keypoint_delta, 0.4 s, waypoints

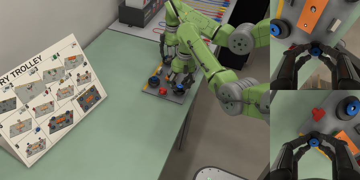R 167 734 997, 0 100 0, 35 0 -94, 23, tips 18 -20 147, 18 19 146, -18 18 147, -18 -22 147. L 194 730 788, 0 100 0, 100 0 6, 21, tips 18 19 147, 18 -18 147, -18 -18 147, -18 18 147. Base. Camera 785, 0 69 72, 100 0 0

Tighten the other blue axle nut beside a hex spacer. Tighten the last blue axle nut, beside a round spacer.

R507473507501501496498501505t500501500i500500500m500500500r500503500 L495476493495499499504499499t500500500i500500500m500500500r500500500 B500500500
